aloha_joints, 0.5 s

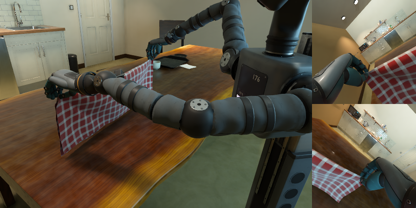R joints 16 138 -63 94 11 9 126, 307 -638 1010, 24 -18 -95, 76 -57 30, 0, tips 15 43 122, 21 57 125, 4 58 125, -12 52 122, -27 55 109. L joints 84 -2 -75 46 50 -22 25, 675 -153 1007, 51 -38 -77, -61 47 -63, 0, tips 15 -43 122, 21 -56 126, 4 -54 124, -12 -50 122, -27 -52 109. Torso joints 655. Camera 484 502 1277, -17 -89 -43, -99 17 3
[1.460, -0.038, -1.309, 0.802, 0.868, -0.381, 0.442, 0.00, 0.015, -0.043, 0.122, 0.021, -0.056, 0.126, 0.004, -0.054, 0.124, -0.012, -0.050, 0.122, -0.027, -0.052, 0.109, 0.282, 2.409, -1.105, 1.633, 0.190, 0.163, 2.207, 0.00, 0.015, 0.043, 0.122, 0.021, 0.057, 0.125, 0.004, 0.058, 0.125, -0.012, 0.052, 0.122, -0.027, 0.055, 0.109, 0.655]

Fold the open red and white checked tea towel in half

[1.392, 0.086, -1.276, 1.053, 0.704, -0.501, 0.588, 0.00, 0.016, -0.053, 0.118, 0.020, -0.047, 0.122, 0.004, -0.053, 0.124, -0.012, -0.050, 0.122, -0.027, -0.052, 0.109, 0.403, 2.429, -1.194, 1.757, 0.168, 0.097, 2.153, 0.00, 0.016, 0.053, 0.118, 0.020, 0.048, 0.122, 0.004, 0.054, 0.123, -0.012, 0.052, 0.122, -0.027, 0.055, 0.109, 0.655]
